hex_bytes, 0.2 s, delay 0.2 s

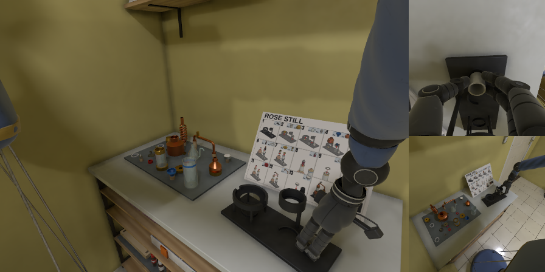R 263 489 406, -14 98 17, -83 -2 -56, 24, tips 0 -26 176, 15 18 177, -15 24 177. Base. Camera 535, -2 38 92, 100 5 0

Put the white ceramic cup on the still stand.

800800800800800800CD48007DF802800822803800825804800800800
